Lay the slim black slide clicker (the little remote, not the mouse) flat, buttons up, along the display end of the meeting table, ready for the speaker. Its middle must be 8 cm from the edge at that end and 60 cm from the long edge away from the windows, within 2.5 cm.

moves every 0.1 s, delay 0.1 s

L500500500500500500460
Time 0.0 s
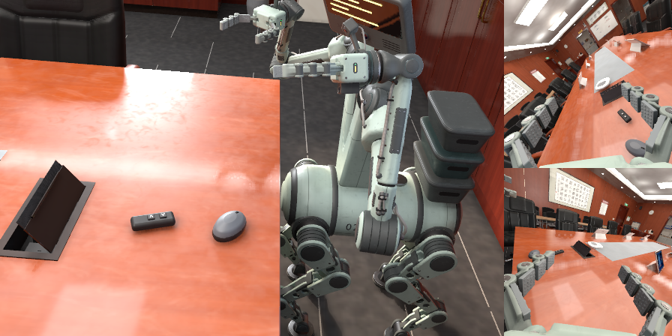C535 R503631601436507423423499564116e545695700 L522604480401507491494542590116e580680458

L494504500501499499460
L485511499502498497460
L476518498504497495500
L469523498506496493460
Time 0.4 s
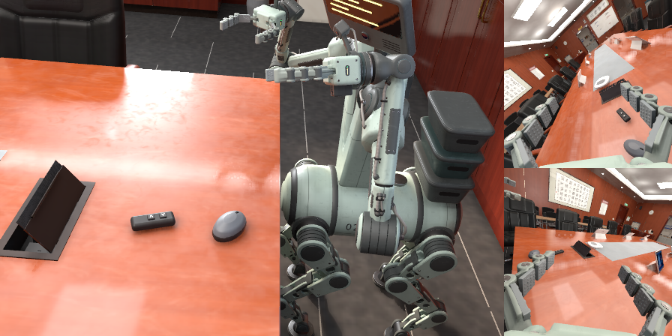C535 R503631601436507423423499564116e545695700 L516608480401512488494540592106e580681458

L466528498508495491466
L465531498509494489500
L466532497509493488500
L468532498509493488500
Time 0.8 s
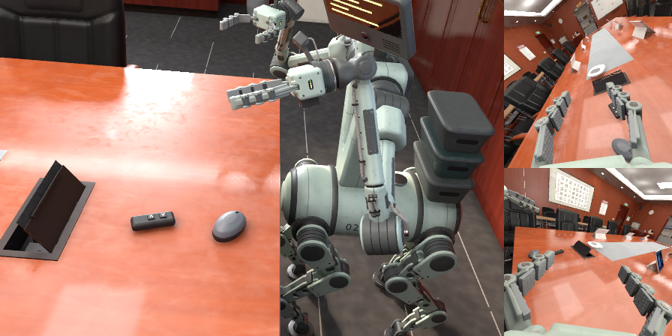C535 R503631601436507423423499564116e545695700 L502620479405527483491530595072e582680457

L470533498509493488500
L472534498509493488500
L473534498510493489500
L474535499510493489500
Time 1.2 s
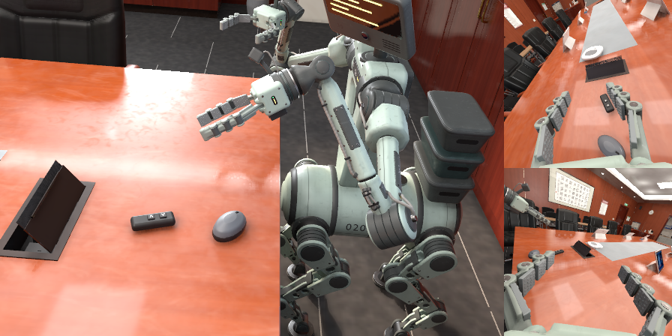C535 R503631601436507423423499564116e545695700 L488635477414546478485518597072e584672455

L475538499510493488500
L476540499510494488500
L477542499509494489500
L478543498508494490500
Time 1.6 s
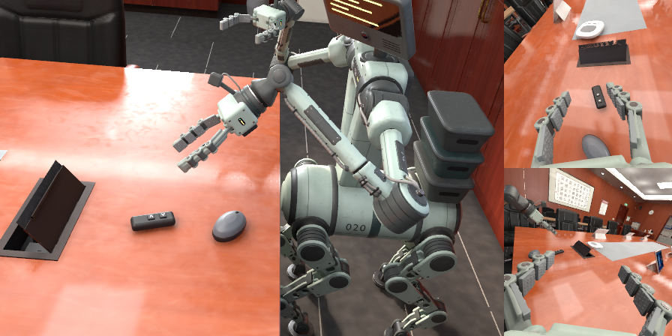C535 R503631601436507423423499564116e545695700 L477652477426564478477506597072e586658452

L481540499507496492500
L485536499505497495500
L489529500e495491502
L492521500e496499501
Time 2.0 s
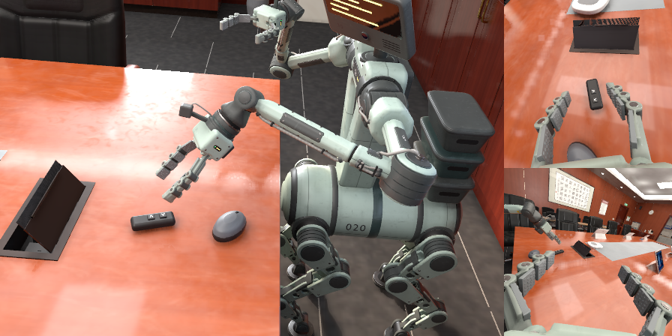C535 R503631601436507423423499564116e545695700 L469671476435573479470500596072e585641453

L495512500e499500500
L498504500e499502500
hold
L500500500
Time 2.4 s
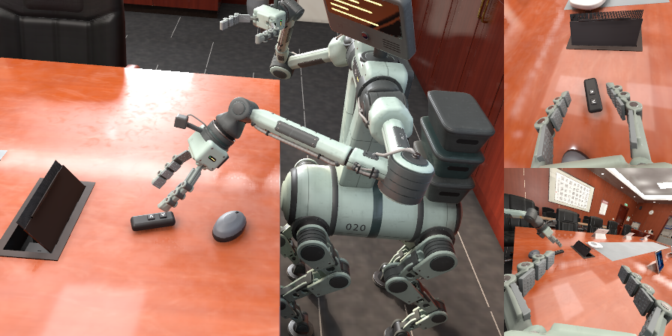C535 R503631601436507423423499564116e545695700 L468674476435573480471500596072e584642453

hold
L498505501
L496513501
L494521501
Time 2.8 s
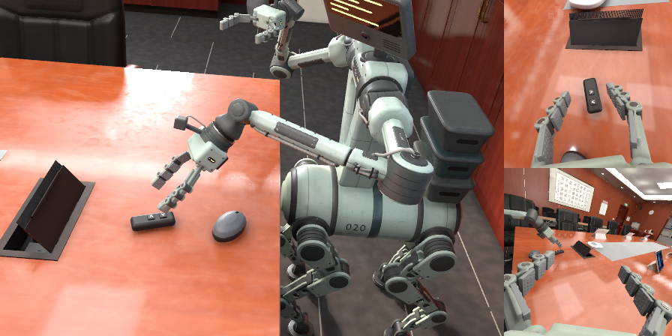C535 R503631601436507423423499564116e545695700 L467676476434573480471500596072e584641453

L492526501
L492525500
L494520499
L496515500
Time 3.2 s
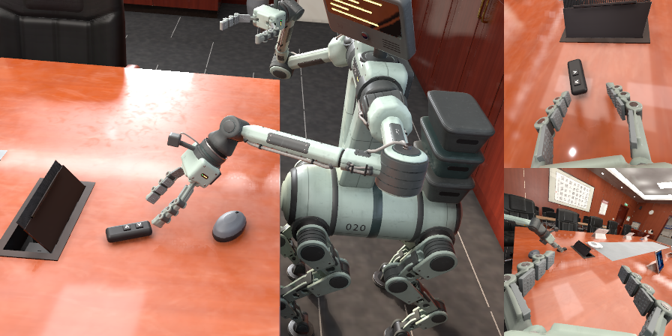C535 R503631601436507423423499564116e545695700 L464686476435573480471500596072e582638454

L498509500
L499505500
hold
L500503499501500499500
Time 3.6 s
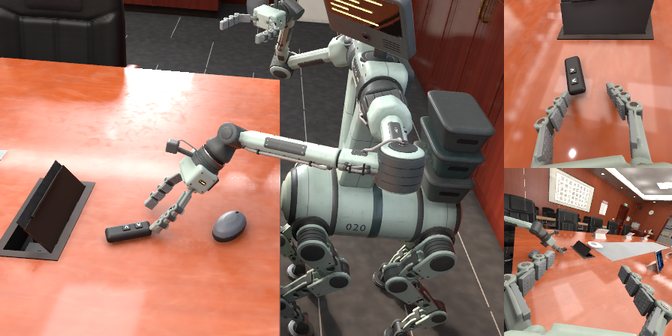C535 R503631601436507423423499564116e545695700 L463689476434572479471500596072e580637454

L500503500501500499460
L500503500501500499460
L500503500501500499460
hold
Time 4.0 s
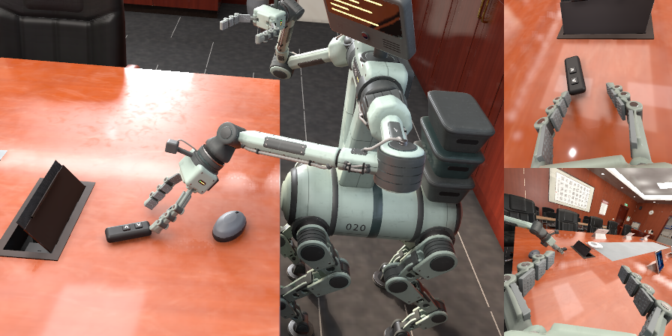C535 R503631601436507423423499564116e545695700 L463689476435573480471500596070e580636454

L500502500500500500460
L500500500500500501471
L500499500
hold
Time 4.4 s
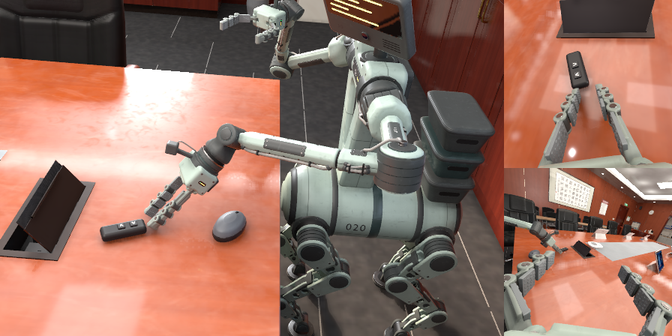C535 R503631601436507423423499564116e545695700 L463690476435573480471500596030e580637454

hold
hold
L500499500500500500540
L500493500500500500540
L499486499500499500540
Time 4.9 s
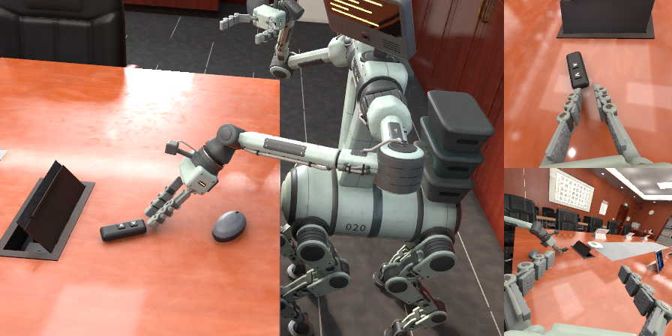C535 R503631601436507423423499564116e545695700 L463690476435573480471500596024e580637454

L495482497500498500540
L491482494500497499540
L485486491500496499500
L480493488500495500500
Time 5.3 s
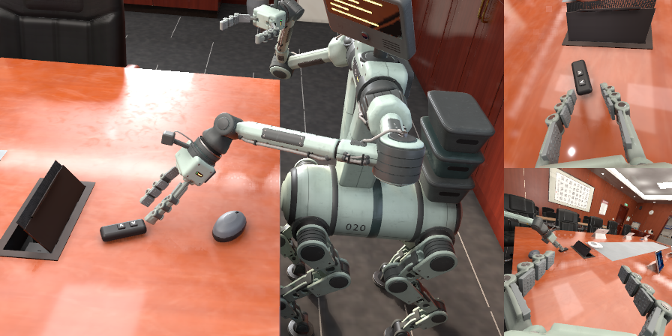C535 R503631601436507423423499564116e545695700 L461683474436573478468500595057e579631456

L480502489500496501500
L482509491500497501500
L486512492
L490513494
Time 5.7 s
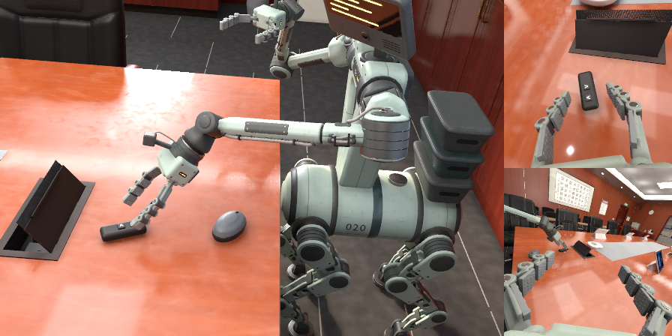C535 R503631601436507423423499564116e545695700 L452683469437573474462500592071e571623460

L494513496
L496512498
L497509499
L498507499
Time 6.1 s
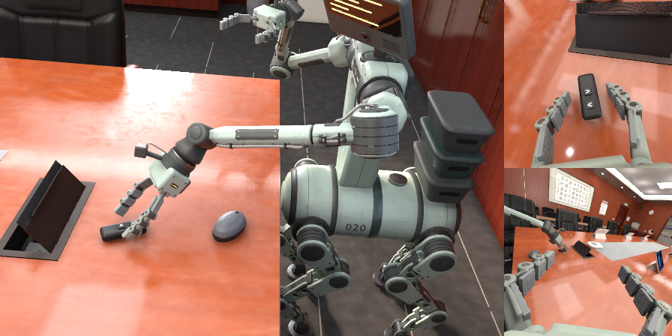C535 R503631601436507423423499564116e545695700 L449689467437573474462500592071e567623461

hold
hold
hold
L500500500500500500460
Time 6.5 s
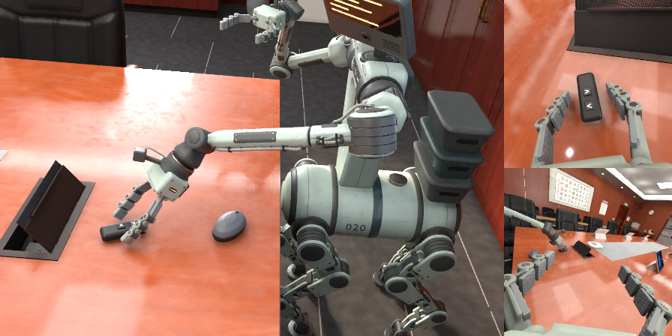C535 R503631601436507423423499564116e545695700 L448690467437573474462500592071e566623461

L500500500500500500460
L500500500500500500460
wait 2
L500500500500500500460
L500500500500500500471
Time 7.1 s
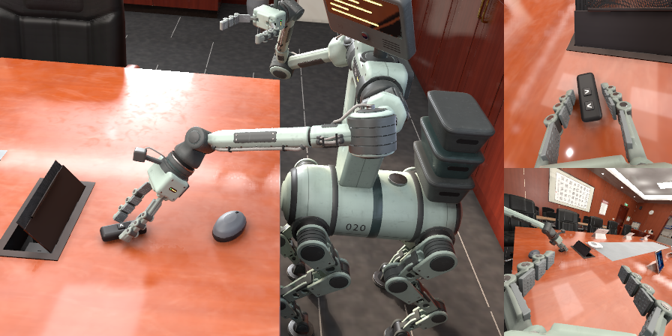C535 R503631601436507423423499564116e545695700 L448690467437573474462500592047e566623461

hold
hold
hold
hold
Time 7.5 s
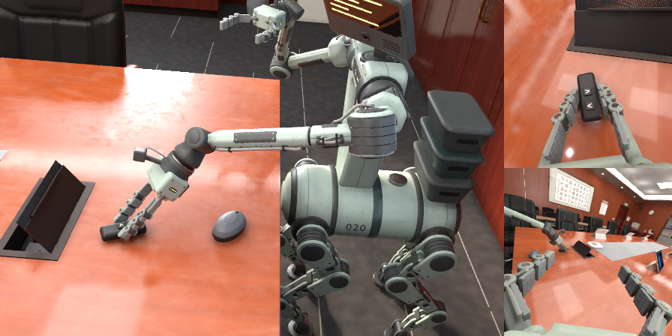C535 R503631601436507423423499564116e545695700 L448690467437573474462500592037e566623461

hold
L500492500
L500483500
L500475500
L500472500
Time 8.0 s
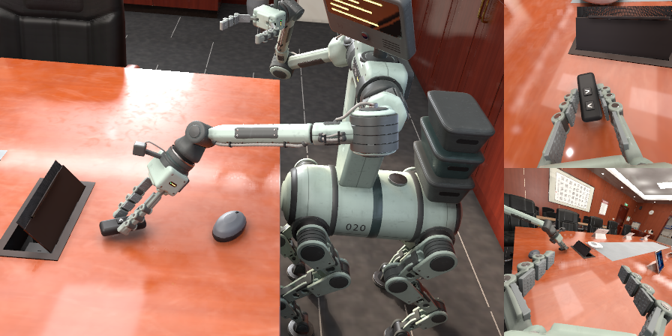C535 R503631601436507423423499564116e545695700 L448685467437573474462500592037e567623461

L500476500
L500483500e501497501
L500491500
hold
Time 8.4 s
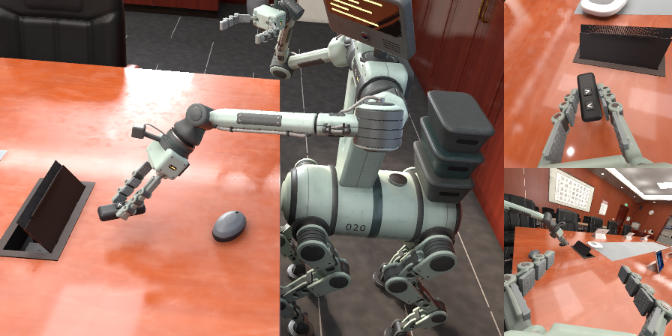C535 R503631601436507423423499564116e545695700 L448676467437573474462500592037e569620462

hold
hold
L509500494500496500500
L518500488500492500500
L524500485500490500500
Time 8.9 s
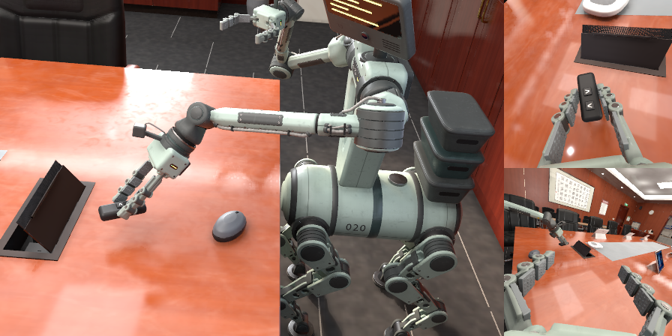C535 R503631601436507423423499564116e545695700 L451676465438573471458500591037e572622460

L527500483500487499500
L528500481500484499500e514512492
L529500481500483499500
L529501481500482499500
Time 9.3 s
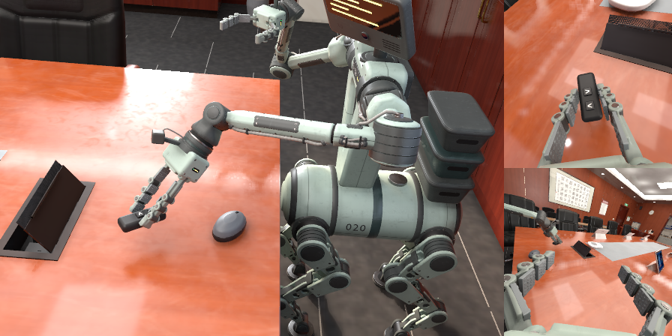C535 R503631601436507423423499564116e545695700 L462676459444573461443499582037e577626457

L529500482499481500500
L528500482499481500500
L527500482500482499500
L527500483500482499500
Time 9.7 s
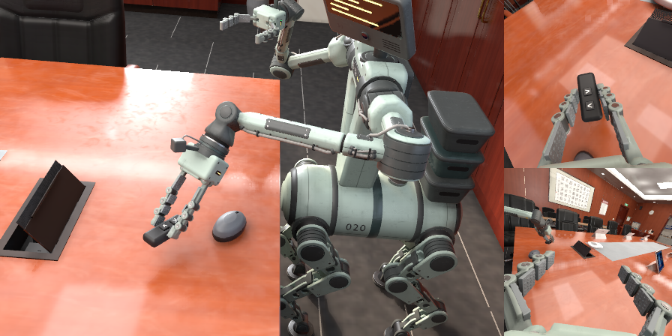C535 R503631601436507423423499564116e545695700 L474676451456573447423499564037e582631455

L527500483500481499500
L528500482500481499500
L529500481500482499500
L530500481499482500500
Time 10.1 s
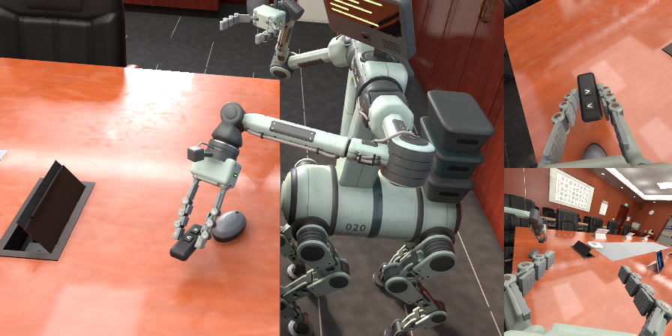C535 R503631601436507423423499564116e545695700 L487676444472573438409499541037e584634454

L532501480499482500500e507514497
L531505481500483499500e510504498
L531508481500485499500e514486501
L526515484499489499500e515476503
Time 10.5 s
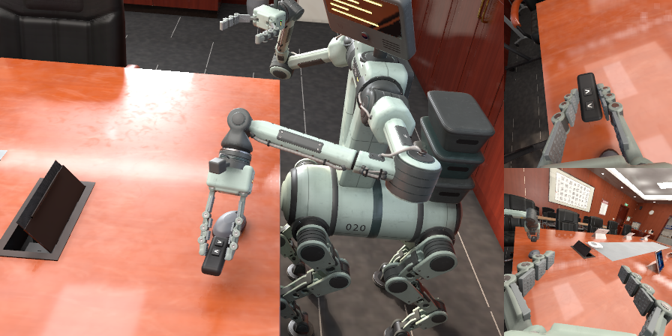C535 R503631601436507423423499564116e545695700 L501677436490574433401499514037e590637453

L519523489500494500500
L511525494500497500500
R500500500 L505521497
L501515500
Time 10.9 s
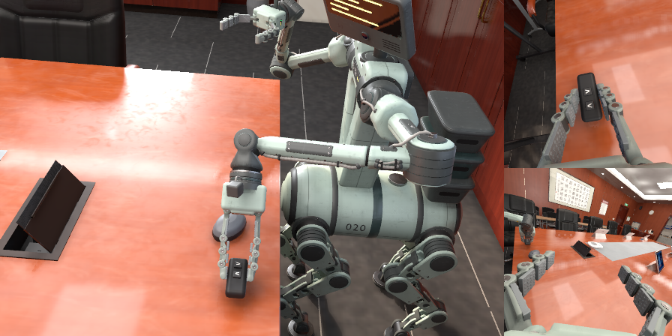C535 R503631601436507423423499564116e545695700 L508686431496573432400499505037e593632454

L500509501
L500504500
L500501500
hold
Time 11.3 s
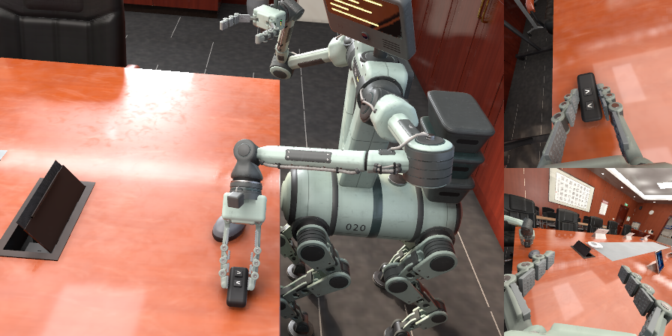C535 R503631601436507423423499564116e545695700 L509690431496573432400500505037e593632454

hold
L500501500500500500527
hold
hold
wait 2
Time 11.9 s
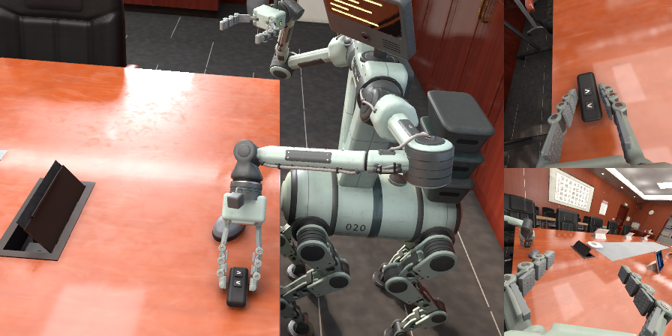C535 R503631601436507423423499564116e545695700 L509691431496573432400500505050e593632454

hold
L500497501
L500491503
L500484506
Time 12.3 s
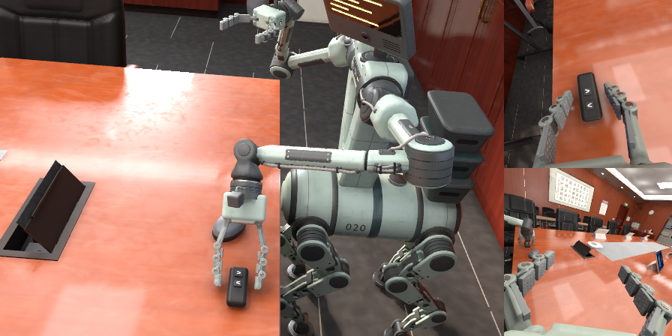C535 R503631601436507423423499564116e545695700 L509689432496573432400500505064e593632454

L501478509
L501472513500500500540
L502465516500500500540e498489503
L502464519500500499540e498469509
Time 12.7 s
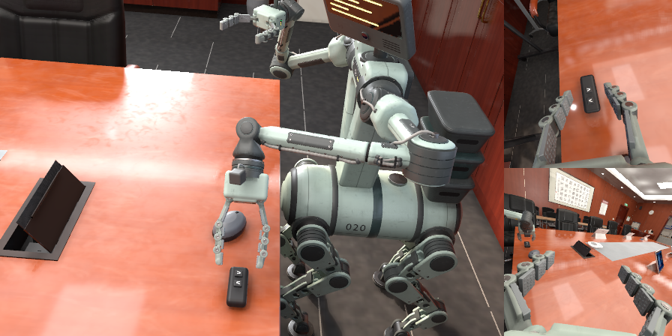C535 R503631601436507423423499564116e545695700 L509678437496573432400499505064e593632454

L501466519500500499540e498456515
L500472517500500500540e499460516
L500478513e500475511
L501485510
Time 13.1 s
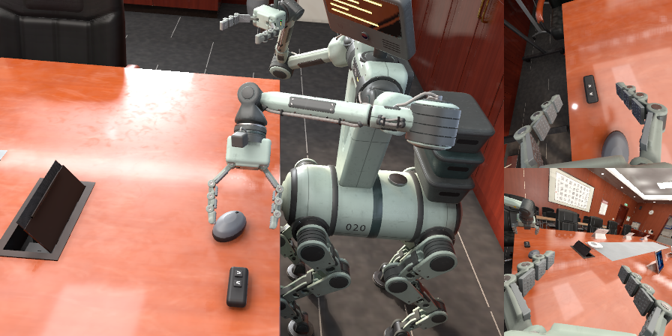C535 R503631601436507423423499564116e545695700 L509664444496573431400500505104e592616459

L501493504
L500498500
hold
hold
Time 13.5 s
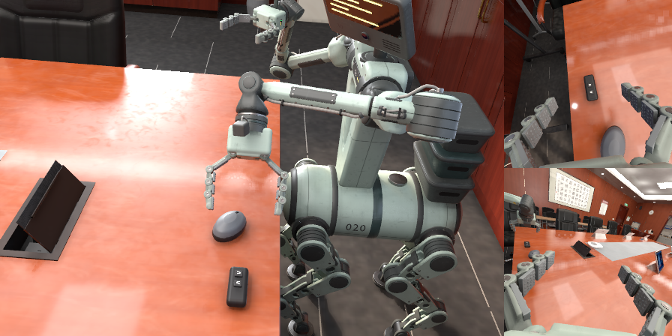C535 R503631601436507423423499564116e545695700 L510661446496573432400500505116e592613461

hold
hold
hold
hold
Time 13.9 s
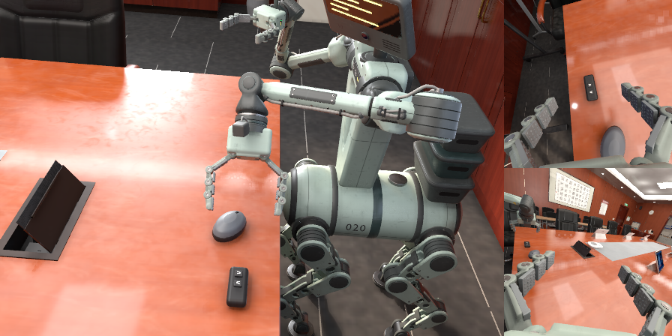C535 R503631601436507423423499564116e545695700 L510662446496573432400500505116e592613461

hold
hold
hold
hold
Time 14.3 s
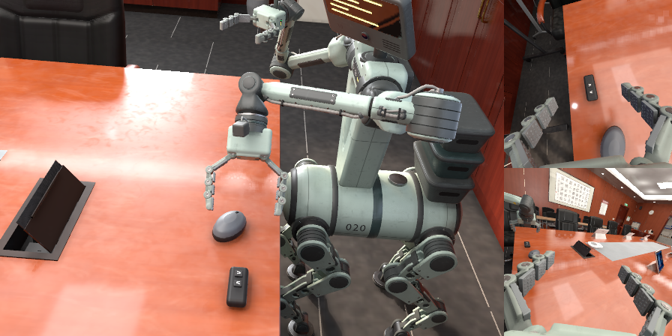C535 R503631601436507423423499564116e545695700 L510662446496573432400500505116e592613461

done
